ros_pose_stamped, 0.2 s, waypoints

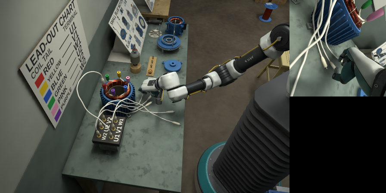R 429 -496 19, -20 -19 -96, 62 -79 3, 11, tips 17 29 107, 17 66 108, 6 44 74, -10 40 66, -22 39 60. Base. Camera 834 143 911, -33 -55 -77, -86 51 0
pose: {position: {x: 0.4291, y: -0.4964, z: 0.0194}, orientation: {x: 0.937, y: 0.320, z: -0.127, w: 0.060}}
gripper: {position: 0.0111}
thumb: {thumb_x: 0.0173, thumb_y: 0.0287, thumb_z: 0.1067}
index: {index_x: 0.0173, index_y: 0.0660, index_z: 0.1081}
middle: {middle_x: 0.0065, middle_y: 0.0436, middle_z: 0.0738}
ring: {ring_x: -0.0095, ring_y: 0.0405, ring_z: 0.0660}
little: {little_x: -0.0215, little_y: 0.0390, little_z: 0.0598}
base: {forward: 0.0000, left: 0.0000, turn_left: 0.000}

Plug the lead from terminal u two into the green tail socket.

pose: {position: {x: 0.4284, y: -0.4955, z: 0.0178}, orientation: {x: 0.937, y: 0.320, z: -0.125, w: 0.062}}
gripper: {position: 0.0113}
thumb: {thumb_x: 0.0172, thumb_y: 0.0282, thumb_z: 0.1067}
index: {index_x: 0.0171, index_y: 0.0666, index_z: 0.1077}
middle: {middle_x: 0.0065, middle_y: 0.0436, middle_z: 0.0739}
ring: {ring_x: -0.0095, ring_y: 0.0406, ring_z: 0.0661}
little: {little_x: -0.0214, little_y: 0.0389, little_z: 0.0599}
base: {forward: -0.0001, left: -0.0001, turn_left: 0.000}
